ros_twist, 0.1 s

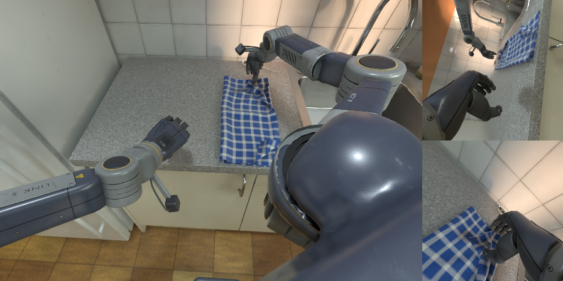R 533 -667 74, 4 -2 -100, 83 -56 4, 50, tips 15 14 124, 21 79 125, 4 79 126, -13 79 121, -28 82 109. L 431 -217 121, 59 -24 -77, 0 96 -29, 40, tips 15 -19 124, 21 -74 126, 4 -75 125, -13 -75 122, -27 -77 109. Camera 89 -52 574, 47 -42 -77, -67 -75 0

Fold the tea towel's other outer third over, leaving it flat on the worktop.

right_twist: {linear: {x: 0.001, y: 0.036, z: -0.092}, angular: {x: -0.33, y: 0.30, z: 0.38}}
right_gripper: {position: 0.050}
right_thumb: {thumb_x: 0.000, thumb_y: 0.000, thumb_z: 0.000}
right_index: {index_x: 0.000, index_y: 0.000, index_z: 0.000}
right_middle: {middle_x: 0.000, middle_y: 0.000, middle_z: 0.000}
right_ring: {ring_x: 0.000, ring_y: 0.000, ring_z: 0.000}
right_little: {little_x: 0.000, little_y: 0.000, little_z: 0.000}
left_twist: {linear: {x: 0.000, y: 0.000, z: 0.000}, angular: {x: 0.00, y: 0.00, z: 0.00}}
left_gripper: {position: 0.040}
left_thumb: {thumb_x: 0.000, thumb_y: 0.000, thumb_z: 0.000}
left_index: {index_x: 0.000, index_y: 0.000, index_z: 0.000}
left_middle: {middle_x: 0.000, middle_y: 0.000, middle_z: 0.000}
left_ring: {ring_x: 0.000, ring_y: 0.000, ring_z: 0.000}
left_little: {little_x: 0.000, little_y: 0.000, little_z: 0.000}
